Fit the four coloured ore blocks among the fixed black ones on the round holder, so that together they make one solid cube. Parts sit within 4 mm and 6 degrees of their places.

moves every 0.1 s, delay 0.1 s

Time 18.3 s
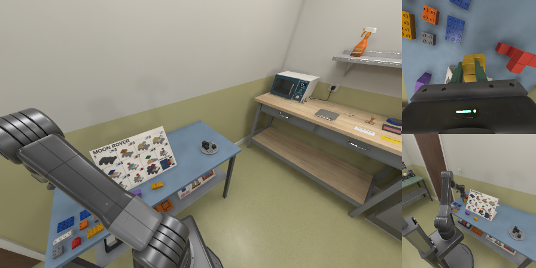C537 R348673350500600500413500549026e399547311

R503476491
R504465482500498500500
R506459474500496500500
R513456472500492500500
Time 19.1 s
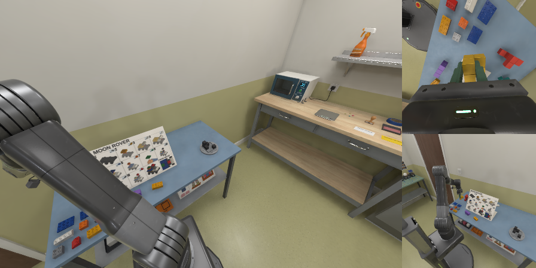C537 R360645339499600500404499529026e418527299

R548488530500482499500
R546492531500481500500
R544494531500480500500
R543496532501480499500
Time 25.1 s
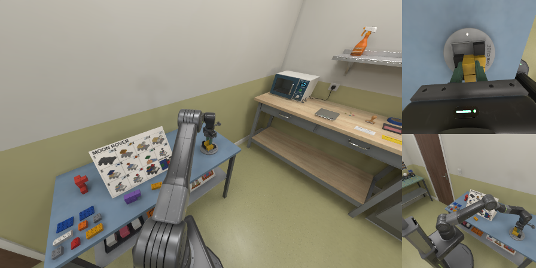C537 R515680456500600500560500420026e487578378

R499506499
R499502499
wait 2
R499501499500500500514
R499501499500500500513
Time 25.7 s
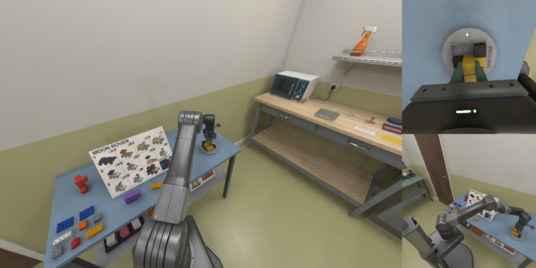C537 R515682456500600500560500420026e487580379

hold
hold
R500496498
R500489498
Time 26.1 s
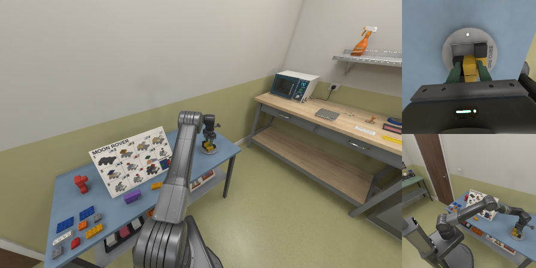C537 R515683456500600500560500420039e487581378

R498479499500500500540
R492466499
R481456498
R467450496
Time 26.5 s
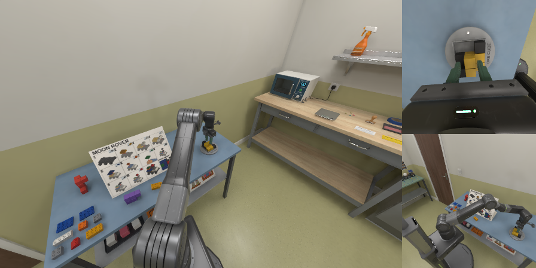C537 R514674455500600500560500420039e486575376

R456448495501500500500
R450448495501498499500
R448450496501496498500
R446455496502495498500
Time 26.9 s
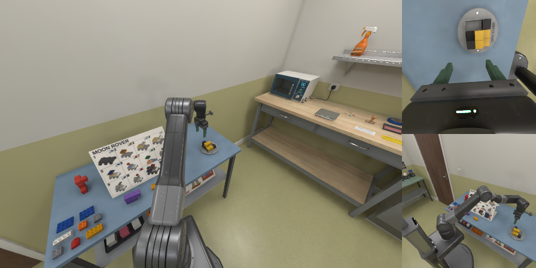C537 R496652454501600501561500421079e476560369

R445458496502494497500
R443457496503493497500
R441458495504492497500
R441460493504492496500
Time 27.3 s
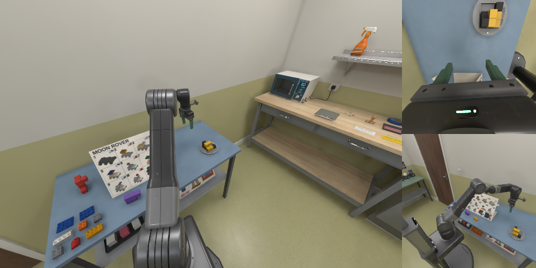C537 R472633453505600505568500427079e463549361

R440464492504491496500
R437470492504491496500
R435476490505490496500
R433483489505490496500
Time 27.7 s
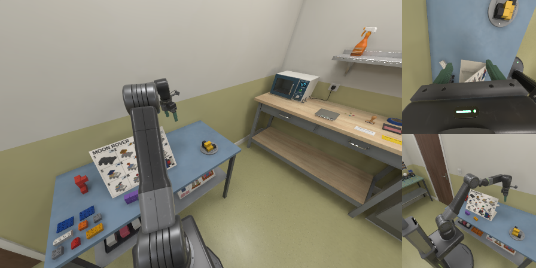C537 R446618450510599512577500436079e450543353

R433488488506490496500
R433495487506489497500
R432501485506489497500
R431507485507489497500
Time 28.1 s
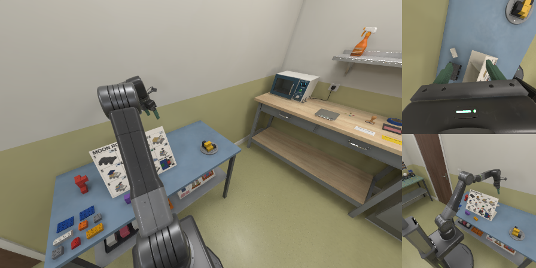C537 R416613446513597522586500450079e437542346

R430512485507489497500
R432515485507488497500
R435518484507488498500
R438521483507489499500
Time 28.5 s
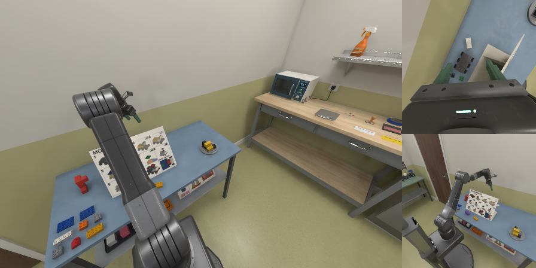C537 R386618440513593534594499465079e422546341

R439525482507489499500
R438528483508489499500
R439529482508489499500
R440530480507489499500
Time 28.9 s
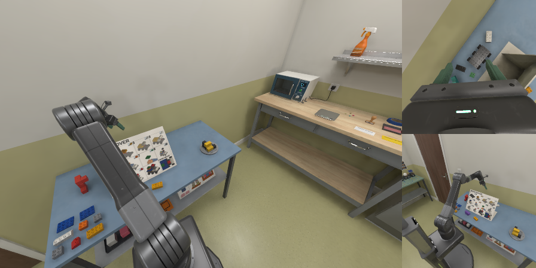C537 R358629432509588546598500481079e408553336

R441531479507490500500
R442533478507490500500
R443533475506490500500
R446534472506491501500
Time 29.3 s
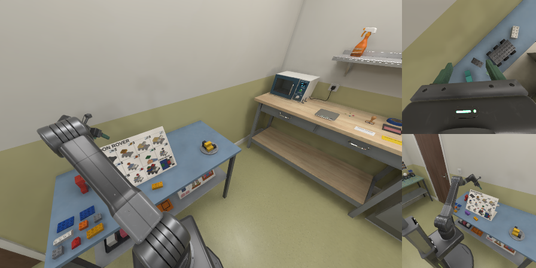C537 R331643423502583556600499497079e394567331

R459532468506492501500
R479527464505493501500
R501519464504494501500
R520510468503495501500
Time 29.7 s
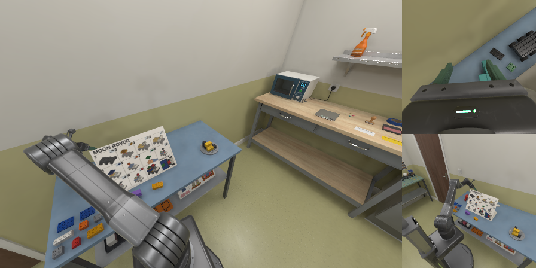C537 R313657409495578563600499509079e385576324

R530507473502496501500
R532507478501497501500
R527511484501497500500
R519514491501498500500
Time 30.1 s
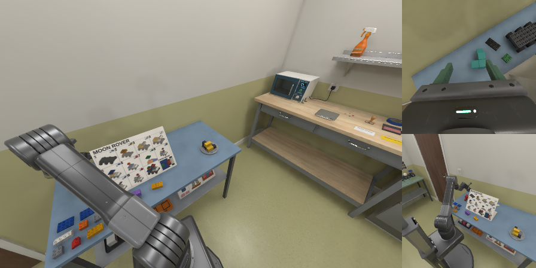C537 R323662397490575565599500515079e390562319

R512514497
R506511501500499500500
R503507502
R502503502
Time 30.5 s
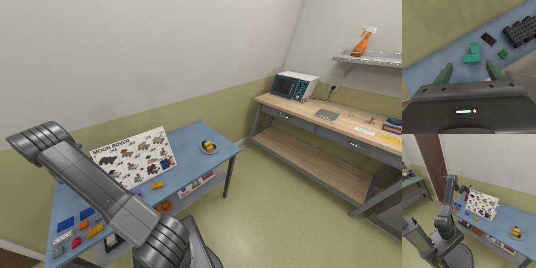C537 R328668395488575566598500518079e391562321

R501501501
hold
hold
R502499500
